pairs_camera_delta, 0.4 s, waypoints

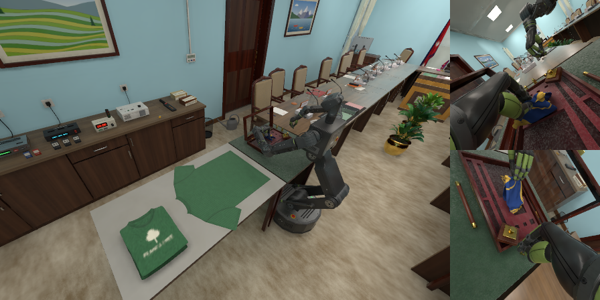R 717 -238 1971, 10 80 59, -97 -6 25, 0, tips 15 55 119, 24 46 124, 4 48 124, -13 51 121, -28 53 109. L 445 -175 1918, 40 42 81, -64 77 -9, 0, tips 17 -34 123, 21 -48 125, 6 -44 124, -12 -47 122, -28 -49 110. Base. Camera 1147, 4 -78 -62

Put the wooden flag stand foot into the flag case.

R: position x=+0 y=+0 z=+0 thumb thumb_x=+3 thumb_y=+12 thumb_z=-7 index index_x=-4 index_y=-9 index_z=-4 middle middle_x=+0 middle_y=-5 middle_z=-3 ring ring_x=+0 ring_y=+0 ring_z=+0 little little_x=+0 little_y=+1 little_z=+0 | L: position x=-72 y=+75 z=-21 rotation rx=-2.4 ry=-1.7 rz=+1.9 grip=+1 thumb thumb_x=+2 thumb_y=-31 thumb_z=-15 index index_x=-3 index_y=+19 index_z=-10 middle middle_x=-1 middle_y=+6 middle_z=-3 ring ring_x=+0 ring_y=-1 ring_z=+0 little little_x=+0 little_y=+0 little_z=+0
